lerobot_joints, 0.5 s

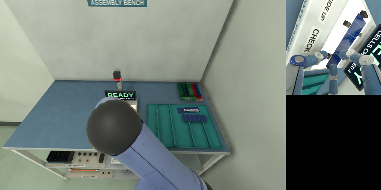R joints -73 35 -40 121 41 1 4, 500 271 83, 57 8 -82, 82 -1 57, 28, tips 0 -22 146, 19 11 146, -19 11 147. Torso joints 571. Base. Head 0 46. Camera 21 151 737, 70 0 -72, 0 -100 0
{"j1.pos": -73.4, "j2.pos": 35.1, "j3.pos": -39.5, "j4.pos": 121.1, "j5.pos": 40.9, "j6.pos": 1.2, "j7.pos": 3.8, "grip.pos": 19, "thumb_x.pos": 0.0, "thumb_y.pos": -21.7, "thumb_z.pos": 146.5, "index_x.pos": 19.2, "index_y.pos": 10.9, "index_z.pos": 146.5, "middle_x.pos": -18.6, "middle_y.pos": 11.0, "middle_z.pos": 146.7, "t1.pos": 571.4, "forward.pos": 0.0, "left.pos": 0.0, "turn_left.pos": 0.0, "pan.pos": 0.0, "tilt.pos": 45.7}

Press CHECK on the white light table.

{"j1.pos": -79.1, "j2.pos": 35.2, "j3.pos": -45.1, "j4.pos": 127.9, "j5.pos": 40.8, "j6.pos": -0.5, "j7.pos": 5.1, "grip.pos": 19, "thumb_x.pos": 0.0, "thumb_y.pos": -21.4, "thumb_z.pos": 146.6, "index_x.pos": 19.5, "index_y.pos": 10.8, "index_z.pos": 147.1, "middle_x.pos": -18.4, "middle_y.pos": 10.8, "middle_z.pos": 146.3, "t1.pos": 571.4, "forward.pos": 0.0, "left.pos": 0.2, "turn_left.pos": 0.0, "pan.pos": 0.0, "tilt.pos": 45.7}
